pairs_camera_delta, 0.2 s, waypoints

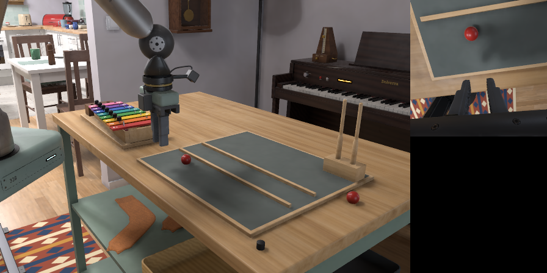R -106 6 889, 0 94 33, 55 28 -79, 24. Base. Camera 1186, 0 -95 -32

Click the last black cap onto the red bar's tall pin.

position x=+67 y=+43 z=-91 rotation rx=-0.3 ry=-0.6 rz=-0.6 | base forward=+0 left=+0 turn_left=+0.0
